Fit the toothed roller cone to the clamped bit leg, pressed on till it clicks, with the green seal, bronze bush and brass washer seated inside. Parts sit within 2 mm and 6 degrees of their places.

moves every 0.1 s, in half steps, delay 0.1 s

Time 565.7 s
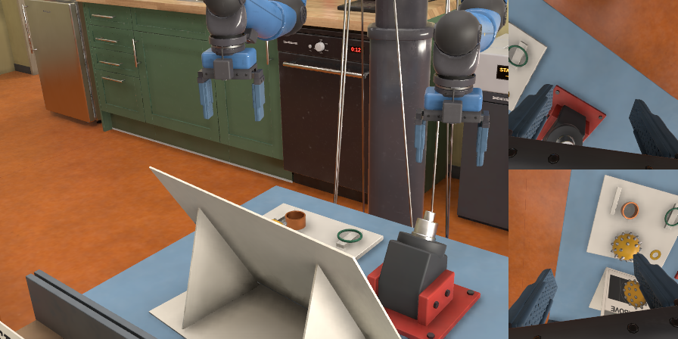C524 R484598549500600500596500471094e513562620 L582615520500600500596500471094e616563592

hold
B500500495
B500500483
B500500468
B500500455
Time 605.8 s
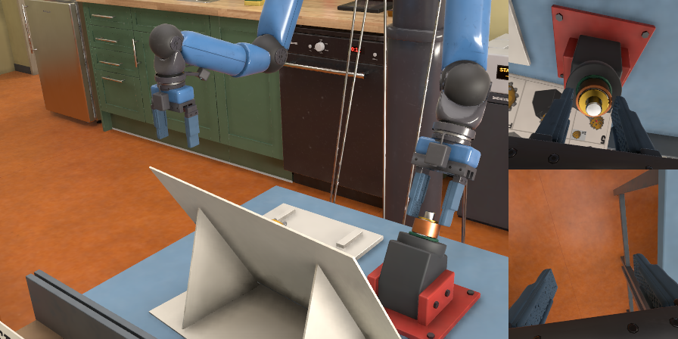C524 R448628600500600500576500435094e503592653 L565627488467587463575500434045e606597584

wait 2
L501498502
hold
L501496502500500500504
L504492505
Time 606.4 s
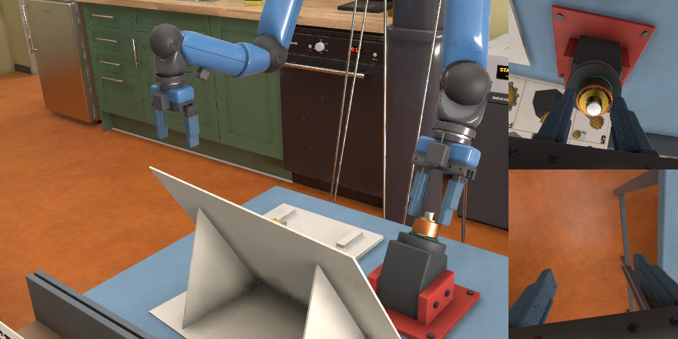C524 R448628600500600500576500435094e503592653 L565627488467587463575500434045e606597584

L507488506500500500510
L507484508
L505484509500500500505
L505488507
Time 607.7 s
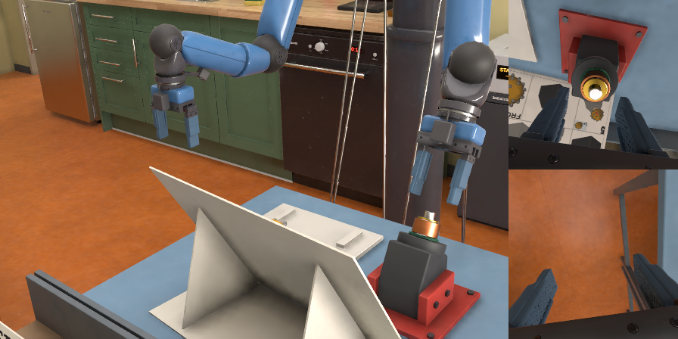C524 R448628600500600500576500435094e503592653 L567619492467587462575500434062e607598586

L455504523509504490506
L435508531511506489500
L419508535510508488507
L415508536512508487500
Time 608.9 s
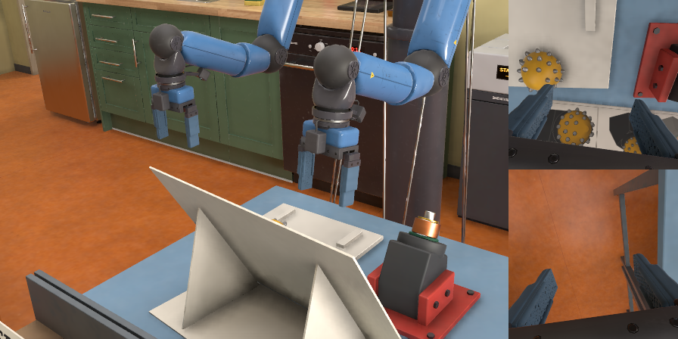C524 R448628600500600500576500435094e503592653 L522626513491599490563498422094e581588575

L444528534511508489500
L452528531508506493500
L456526530505504496500
L462526525
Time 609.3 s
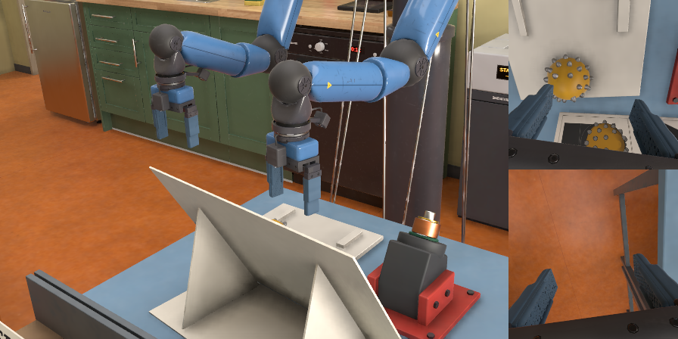C524 R448628600500600500576500435094e503592653 L508633521500600499558499419094e568580573

L468528518
L474528516
L478522510
L487510505
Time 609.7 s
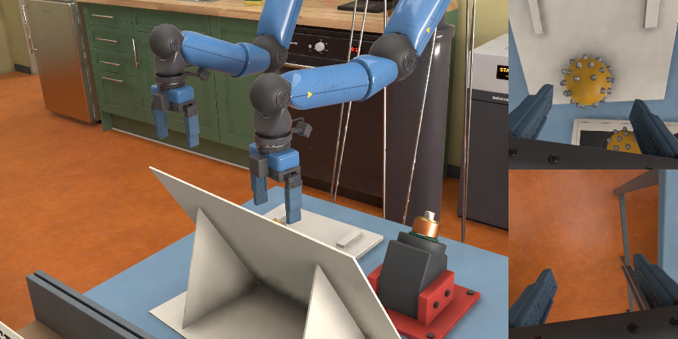C524 R448628600500600500576500435094e503592653 L502639525500600500558500418094e565578573

L497502503
hold
hold
L502500499
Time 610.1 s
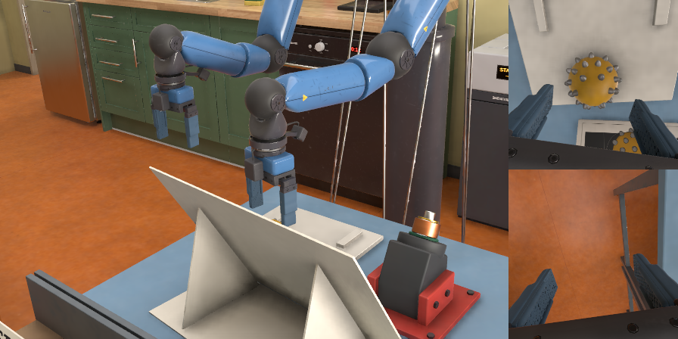C524 R448628600500600500576500435094e503592653 L500640526500600500558500418094e564578574

hold
hold
L501500497
hold
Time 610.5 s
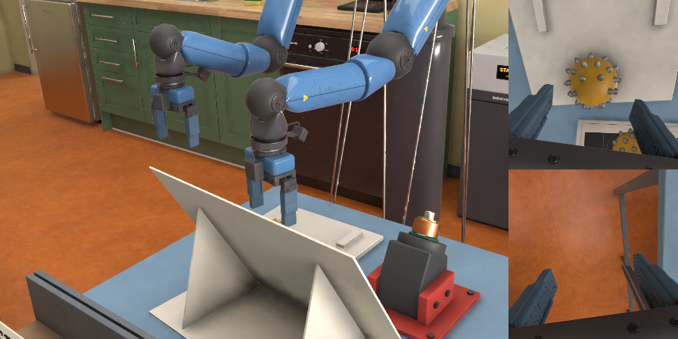C524 R448628600500600500576500435094e503592653 L500641526500600500558500418094e565578573

hold
hold
L501504502
L501510502
L501516502
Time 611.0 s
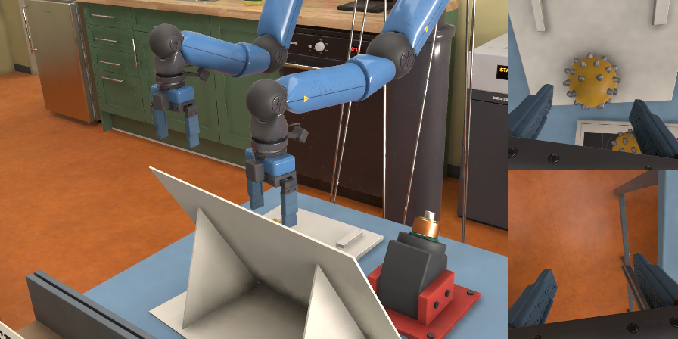C524 R448628600500600500576500435094e503592653 L500642526500600500558500418094e565578573

L501520502
L501524502
L501528502
L501528502
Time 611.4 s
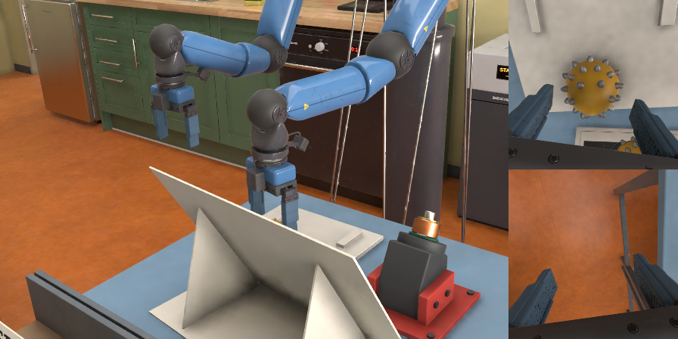C524 R448628600500600500576500435094e503592653 L501646526500600500558500418094e564578573

L501526502500502500500
L501524502
L501522502
L500518500
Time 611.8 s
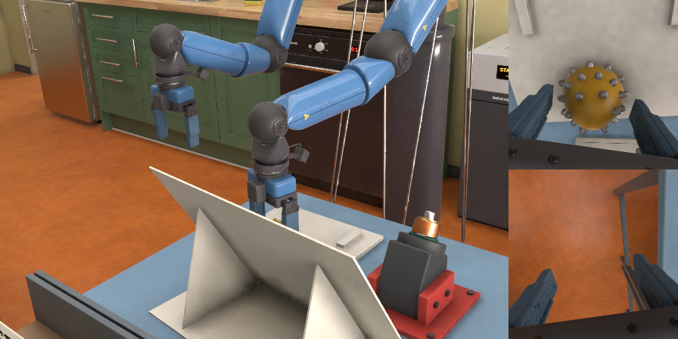C524 R448628600500600500576500435094e503592653 L501653526500600500557500418094e563577573

L498512501
hold
hold
hold
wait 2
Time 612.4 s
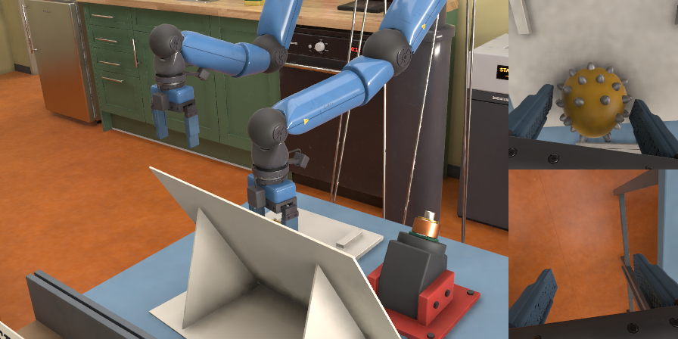C524 R448628600500600500576500435094e503592653 L500655526500600500557500418094e563576572

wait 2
L500500500
L499502498
L499504496
L499506498
L500506500
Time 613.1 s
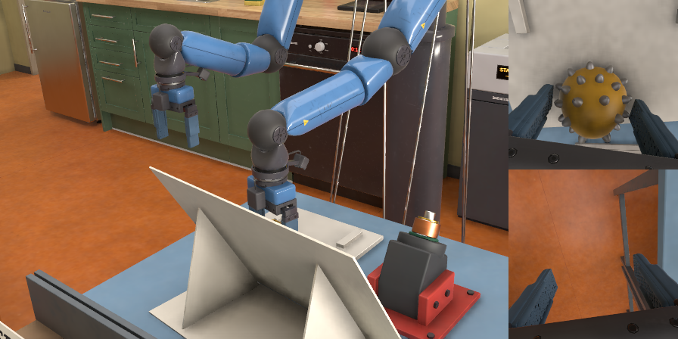C524 R448628600500600500576500435094e503592653 L500656526500600500557500418094e562575572

L498506501
L498508501
L501510502
L500508500
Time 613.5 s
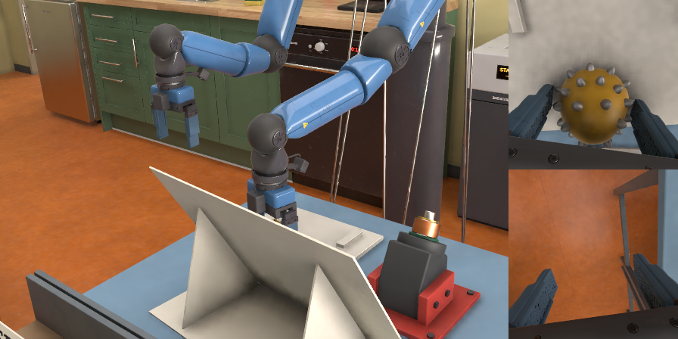C524 R448628600500600500576500435094e503592653 L500657526500600500557500418094e561574571

L501508502
hold
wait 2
L500500500500500500460
L500500500500500500460
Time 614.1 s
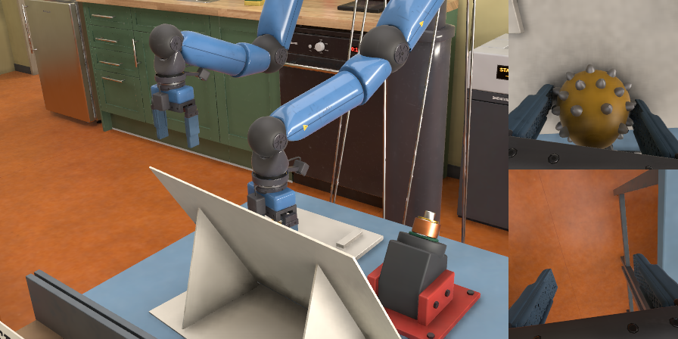C524 R448628600500600500576500435094e503592653 L500659526500600500557500418094e561574571

L500500500500500500460
hold
hold
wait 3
L501494502
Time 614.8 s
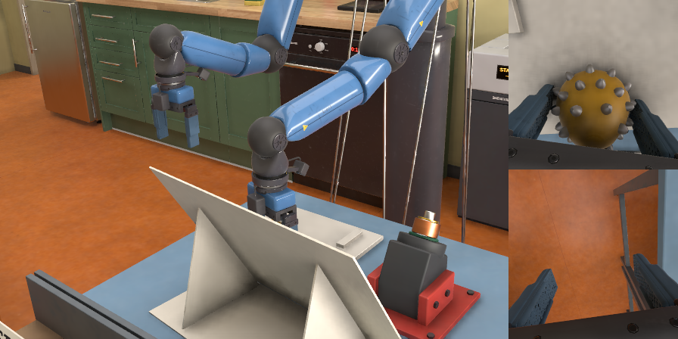C524 R448628600500600500576500435094e503592653 L500659526500600500557500418093e561574571

L501488502
L501480502
L500470500
L499466498
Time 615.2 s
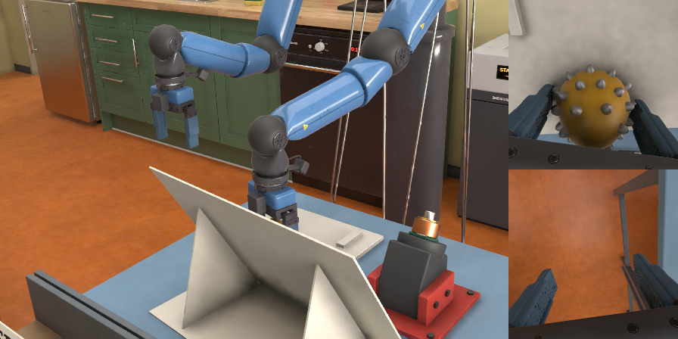C524 R447628600500600500576500435094e503592653 L500657526501600500557500418093e562575572

L500462500
L500468500
L500478500
L500486500
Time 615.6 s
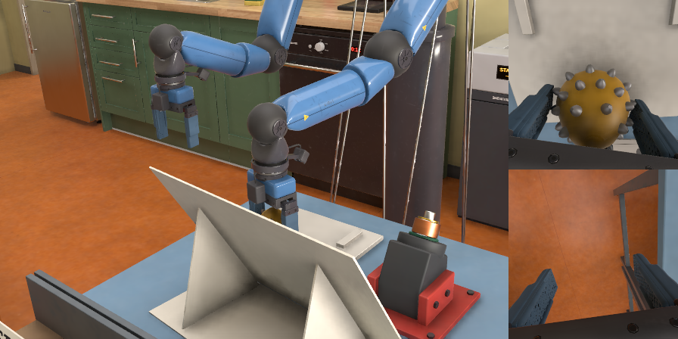C524 R448628600500600500576500435094e503592653 L501652526500600500557500418093e563577573

hold
hold
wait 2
L501490502
hold
